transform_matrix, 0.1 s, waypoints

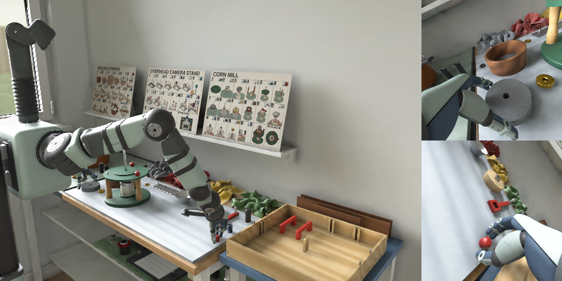R 443 -462 29, 0 0 -100, 92 38 0, 34, tips 13 16 104, 20 63 105, 6 63 105, -8 34 55. L 392 327 33, 9 -44 -89, -98 -21 0, 81, tips 13 11 103, 20 -88 105, 6 -89 105, -8 -34 55. Base. Camera -375 -1211 657, 70 66 -25, 68 -73 -1
right matrix: -0.384 0.924 0.002 0.443 0.924 0.384 0.001 -0.462 0.000 0.003 -1.000 0.029; gripper: 0.034; thumb: 0.013 0.016 0.104; index: 0.020 0.063 0.105; middle: 0.006 0.063 0.105; ring: -0.008 0.034 0.055
left matrix: 0.189 -0.977 0.094 0.392 -0.872 -0.211 -0.442 0.327 0.452 0.002 -0.892 0.033; gripper: 0.081; thumb: 0.013 0.011 0.103; index: 0.020 -0.088 0.105; middle: 0.006 -0.089 0.105; ring: -0.008 -0.034 0.055
base: 0.000 0.000 0.000

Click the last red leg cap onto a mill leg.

right matrix: -0.383 0.924 0.003 0.443 0.924 0.383 0.001 -0.462 -0.001 0.003 -1.000 0.029; thumb: 0.012 0.016 0.104; index: 0.020 0.062 0.105; middle: 0.006 0.062 0.105
left matrix: 0.189 -0.977 0.095 0.393 -0.872 -0.211 -0.442 0.327 0.452 0.001 -0.892 0.030; index: 0.020 -0.089 0.104
